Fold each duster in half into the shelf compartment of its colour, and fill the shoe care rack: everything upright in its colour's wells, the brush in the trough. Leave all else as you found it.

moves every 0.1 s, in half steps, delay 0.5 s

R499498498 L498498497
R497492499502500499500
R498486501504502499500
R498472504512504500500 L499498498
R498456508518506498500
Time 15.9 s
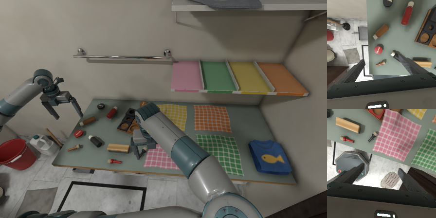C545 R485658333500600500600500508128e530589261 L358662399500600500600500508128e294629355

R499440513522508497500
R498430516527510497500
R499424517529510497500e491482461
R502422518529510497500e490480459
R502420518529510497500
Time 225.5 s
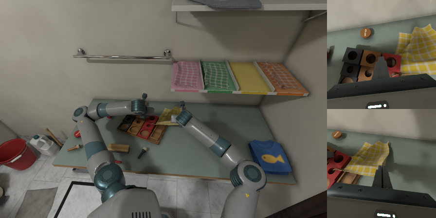C545 R523689414500578563599508490002e575646304 L467696430506585552600499490000e382658397

R475470502503500519500
R475470502503500519500
R475470502502500521500
R475470502502500521500
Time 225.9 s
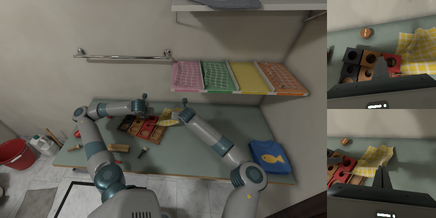C545 R520684414491577563598519490002e575647304 L467696430505585552600500490000e382658397

R472470501502500521500e498502501
R468468502503500519500
R463466503504500517500
R457466504503500515500
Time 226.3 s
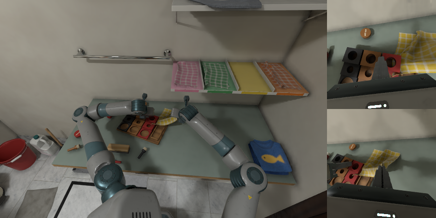C545 R516679415483574565595530490002e576649304 L467696430506585552600499490000e382658397

R453466505502500513500
R453470505502500513500
R457474504502500511500
R466480503501500509500
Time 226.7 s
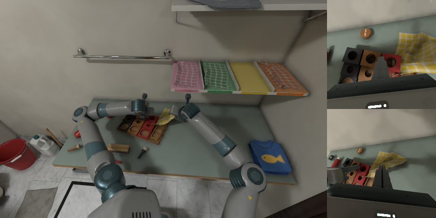C545 R511674415474571565591541491002e575649304 L467696430506585552600499490000e382658397

R474484500502500506500
hold
hold
hold
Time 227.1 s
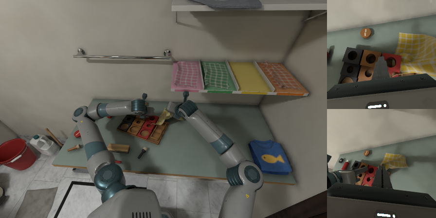C545 R503669416469568566587548491002e572648306 L467696430506585552600499490000e382658397

hold
hold
hold
hold
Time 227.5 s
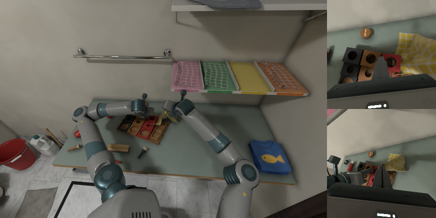C545 R499666417467567567585551491002e570648307 L467696430506585552600499490000e382658397

R501496497
R502494499
R502490499
R502488499
R503486498
R503486498
R506486498499500503500
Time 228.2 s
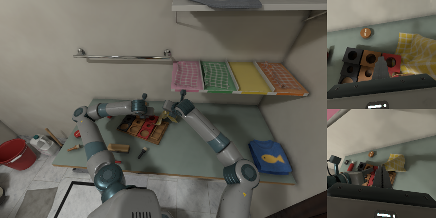C545 R499666417467567567585551491002e570648307 L467696430506585552600499490000e382658397

R504486499
R503486498
R503486498
R505486497
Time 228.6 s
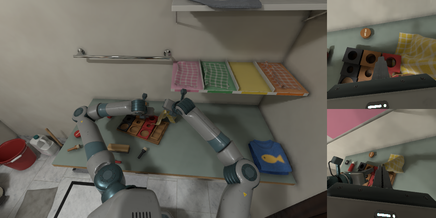C545 R500664417467567567585551491002e570647307 L467696430506585552600499490000e382658397

R505484497
R505484497501498502500
R503482498
R506480498
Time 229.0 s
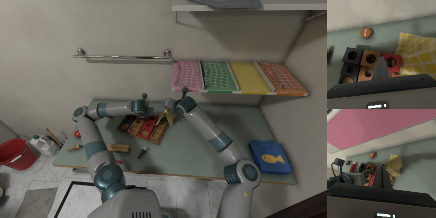C545 R501662417466567566585552491002e570646307 L467696430506585552600499490000e382658397

R508478497
R509476496
R511474495
R511474495
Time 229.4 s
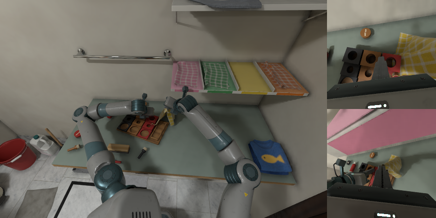C545 R501661416465567566585552492002e570645307 L467696430506585552600499490000e382658397

R501500497500500500500
R499502498503500501500
hold
hold
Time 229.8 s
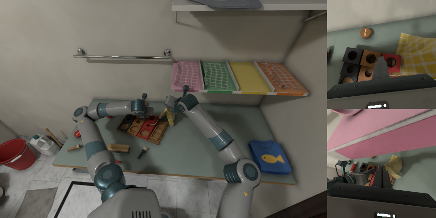C545 R501659416465567565585552492002e570644307 L467696430506585552600499490000e382658397

hold
hold
hold
hold
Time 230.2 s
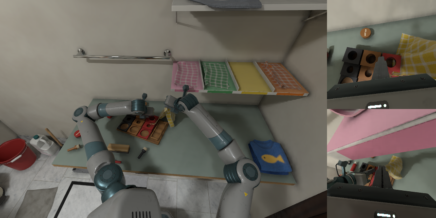C545 R501659416465567566585552492002e570645307 L467696430506585552600499490000e382658397

hold
hold
hold
R498498497501502502500
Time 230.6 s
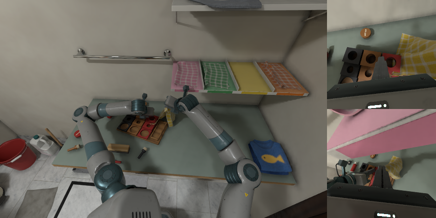C545 R501659416465567566585553492002e570645307 L467696430506585552600499490000e382658397

R495500496502502503500
R488502493
R482504490502500506500
R473504489503500508500
R471506488503500508500
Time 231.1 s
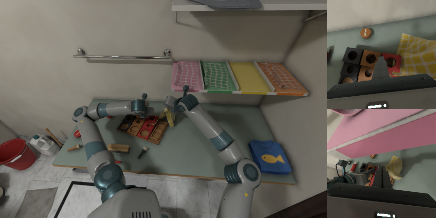C545 R501659416465567566585553492002e570645307 L467696430506585552600499490000e382658397

R468502488502500506500
R468498488
R468494488
R472492490
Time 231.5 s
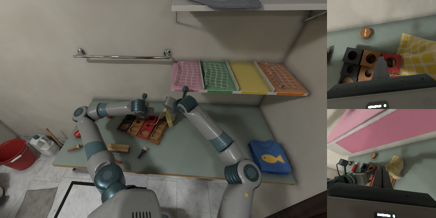C545 R499660416464565567583555492002e571647307 L467696430506585552600499490000e382658397

R478494493
R487494494
R493496497
hold
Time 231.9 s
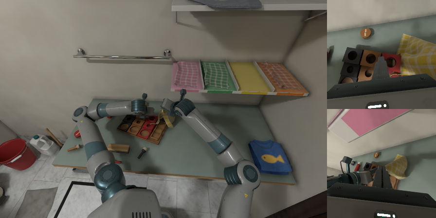C545 R494660414462563567581558492002e570648307 L467696430506585552600499490000e382658397

hold
hold
hold
hold
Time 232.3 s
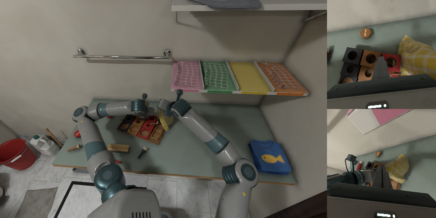C545 R491660413462563567581558492002e569647308 L467696430506585552600499490000e382658397

hold
R499496498
R501492497
R501488494
R501486494
R501484494
R502484496
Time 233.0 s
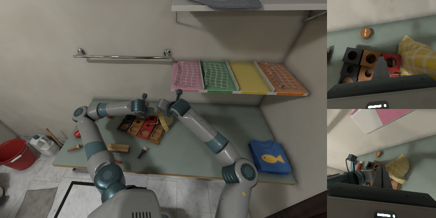C545 R490659413462563567581558492002e569647308 L467696430506585552600499490000e382658397

R502484496
R501486497
hold
R499490496
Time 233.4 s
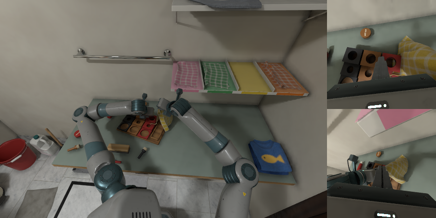C545 R491658412462563567581557492002e569646308 L467696430506585552600499490000e382658397

R501490494
hold
hold
R501490494
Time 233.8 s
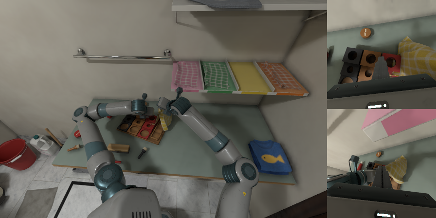C545 R491656412462564567582557492002e569645308 L467696430506585552600499490000e382658397

hold
hold
R502490496
hold
hold
R501488494
hold
R501490494
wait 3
R501490494
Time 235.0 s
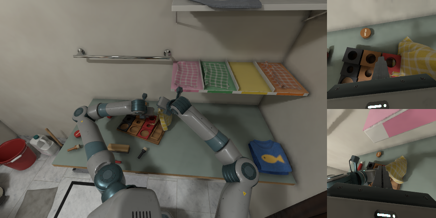C545 R491656412462564567582557492002e569645308 L467696430506585552600499490000e382658397

hold
hold
hold
R502488496
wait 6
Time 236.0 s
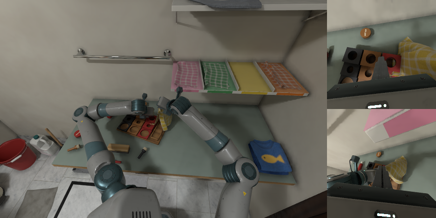C545 R491656412462564567582557492002e569645308 L467696430506585552600499490000e382658397

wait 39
R502500496500500500500
R504504495
R509516496502500499500
R514528496
R518542498501500497500
R521550498499498496500
R523550499497498492500
R531544496498500489500
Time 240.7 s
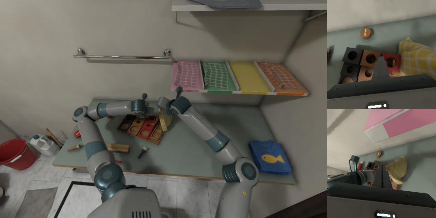C545 R491657412462564567582557492002e569645307 L467696430506585552600499490000e382658397

R540542495497500485500
R546540494499500484500
R546538494499500484500
R545538492497500485500
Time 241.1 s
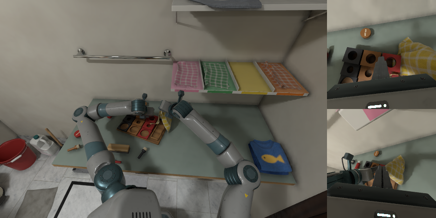C545 R494664412463564567583555493002e572650306 L467696430506585553600499490000e382658397

R545538492496500483500
R546540494498500482500e515498490
R542542494498500482500
R536540493498500482500
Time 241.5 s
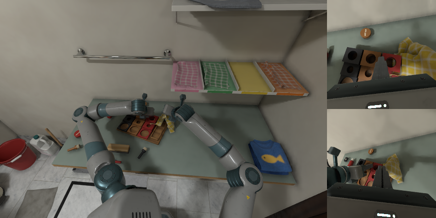C545 R501671411468568567587548493002e575652305 L467696430506585553600499490000e382658397

R532542494497502481500
R529540493498502479500
R524540493498500479500
R522534493499500484500
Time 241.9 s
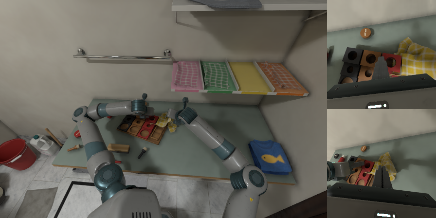C545 R509678410475571566592539492002e578652303 L467696430506585552600499490000e382658397

R517528496498500487500
R512518497499500491500
R506510498
hold
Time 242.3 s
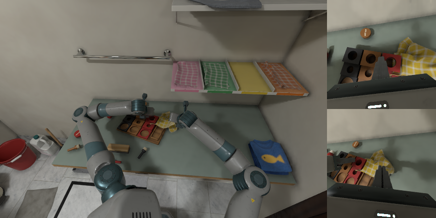C545 R514685409484574565595529491002e579652302 L467696430506585552600499490000e382658396

hold
hold
L499502498498504501500
L499504496497508502500
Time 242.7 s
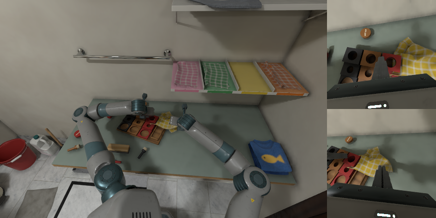C545 R517690409489576565597522491002e579653302 L467696430506585552600499490000e382658396

L497498492492516503500
R501498497 L496490491491522504500
L495480489489528502500
L497472488489532502500
L498472487489534502500
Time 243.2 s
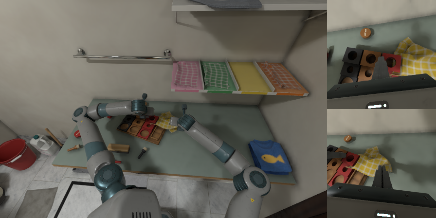C545 R517690409489576564597521491002e579653302 L467696430506585552599500489000e381658396

L498478487491536504514
L500484486493536504507
L502490484494536506500
L505494485494536506500
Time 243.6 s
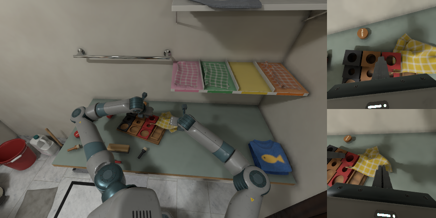C545 R517690409489576564597521491002e580653302 L467694429511588546597500476000e378658394

L505494485494536506504
L505496485496536505500
L505496482496536505504
L503496483494536506500
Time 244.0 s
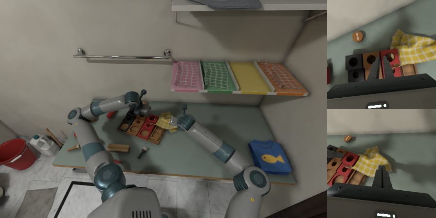C545 R517690409489576564597521491002e580653302 L467691427518591538590501456004e375657392

L503496483494536506500
L505496485494536506500
L505496485494536506503
L503496483494536506500
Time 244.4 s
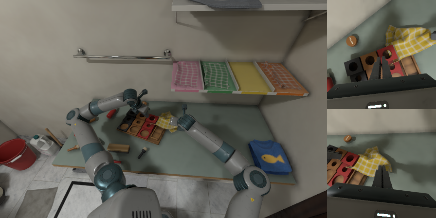C545 R517691409489576564597521491002e580653302 L468690424522592531578502438009e374657391

L503496483494536506500
L502496484496536505500
L502496484496536505504
L502496484496536505500
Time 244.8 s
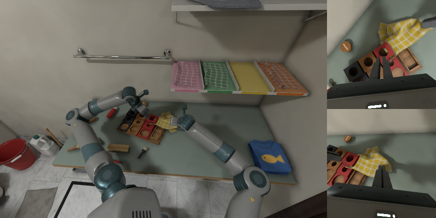C545 R517691409489576564597521491002e580653302 L468690422525594523563502422012e375657391

L502496484494536506500
L503496483494536506500
L502500484494536506500
L503502486497536507500
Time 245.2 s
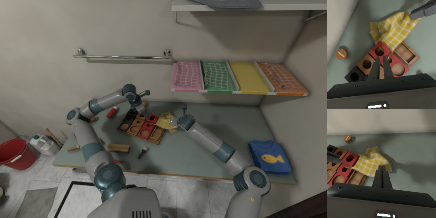C545 R517691409489576564597521491002e580653302 L469690420526596514544502410016e375657392

L503506486500536507505
L503508486500536507500
L504510488500536507497
L502512489500536507500
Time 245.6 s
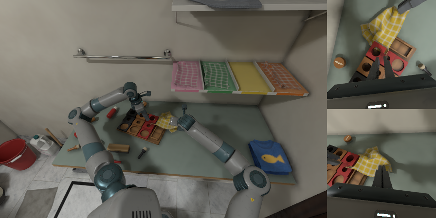C545 R517691409489576564597521491002e580653302 L469690417525597506524500403016e378657394

L502512489502536506500
L502512489502536506500
L504512488502536506500
L502510489502534506500
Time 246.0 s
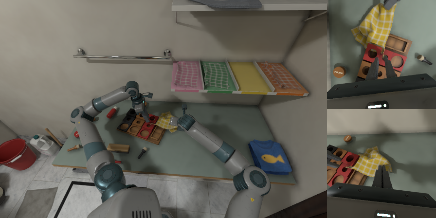C545 R517691409489576564597521491002e580653302 L470691416521598500502499400021e380657396

L503508491502530506500
L502506492501522504500
L501504494499516503500
hold
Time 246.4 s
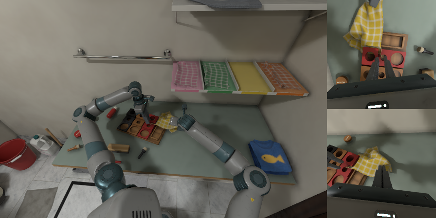C545 R517691409489576564597521491002e580653302 L470693414517598496481499402018e383658397

L501498497
hold
hold
L501498497
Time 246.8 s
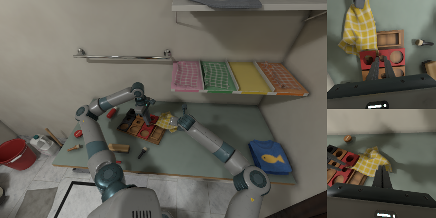C545 R517691409489576564597521491002e580653302 L471695413513599494465499406018e385658399

L501500497
L502504499
L500508500
L500510500502502499500
L501510497
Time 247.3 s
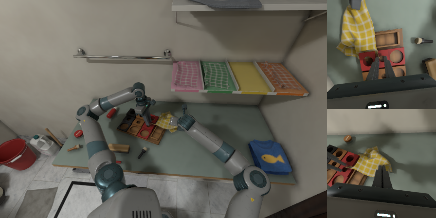C545 R517691409489576564597521491002e580653302 L471695413512599493462498407018e385658399

L501510497
L501512497503500501500
L501512497
L501510497
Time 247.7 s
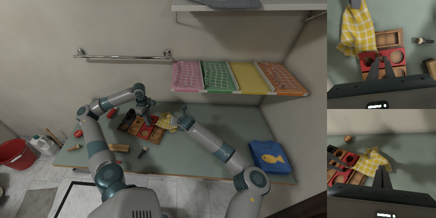C545 R517691409489576564597521491002e580653302 L471697413513599493462499407018e385658399

hold
hold
L501500497
hold
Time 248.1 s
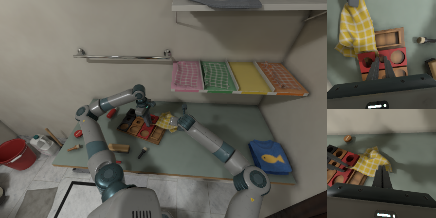C545 R517691409489576564597521491002e580653302 L471699413512599495462500408018e384659398

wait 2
L500498500500500500493
L501498502499500498489
L502498503
hold
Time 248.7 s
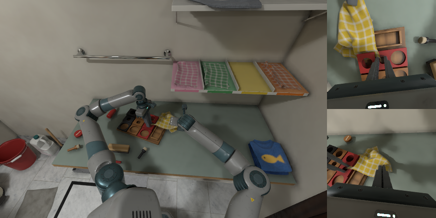C545 R517691409489576564597521491002e580653302 L471700413513599495462500408018e384659398

hold
L502498499
L502498499500500500495
hold
hold
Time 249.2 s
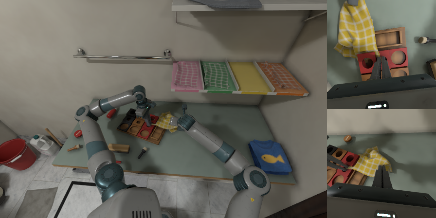C545 R517691409489576564597521491002e580653302 L472700414513599494462500408004e384659398

hold
hold
hold
hold
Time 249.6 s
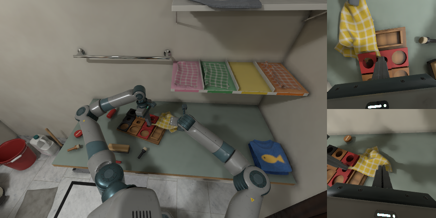C545 R517691409489576564597521491002e580653302 L472700414513599494462499408000e384659398

hold
L499494498
L498490497503500501500
L498480497
L498474494503498501522
L498468494
L498466494500500500515
L499470496
L499478496
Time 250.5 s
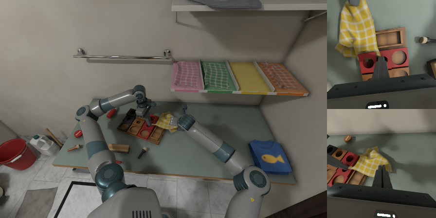C545 R517691409489576564597521491002e580653302 L472700414513599494462500408000e385659398

L499486496
hold
hold
hold
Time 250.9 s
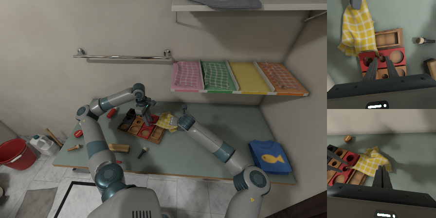C545 R517691409489576564597521491002e580653302 L471695413513599495462500407030e386658399

hold
Le499492498
L501500497e497486495
Re499494503 Le492476496
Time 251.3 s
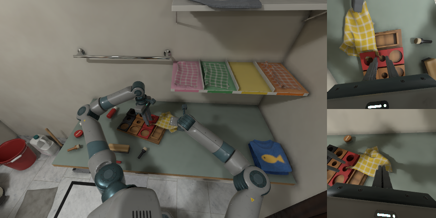C545 R517691409489576564597521491002e580653302 L471693413513599495462500407030e386658399

Re499492503 L499500498e489470495
Re501488502 Le488464493
Re500486500 Le488460493
Re500484500 Le488460493
Re498484501 Le491460494
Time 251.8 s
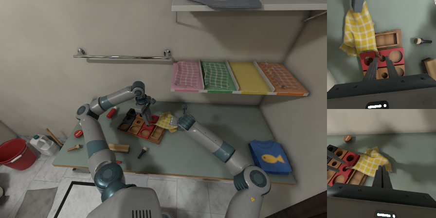C545 R517691409489576564597521491002e580652302 L471693413513599495462500407030e385656399

Re498488501 L501496497e492466496
Le496474498
hold
hold
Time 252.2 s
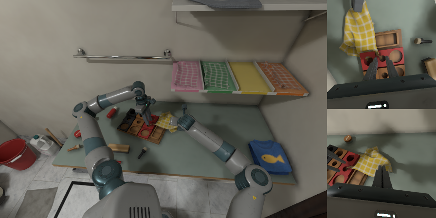C545 R517690409489576564597521491002e580649302 L471693413513599495462500407030e383649398

hold
hold
hold
hold
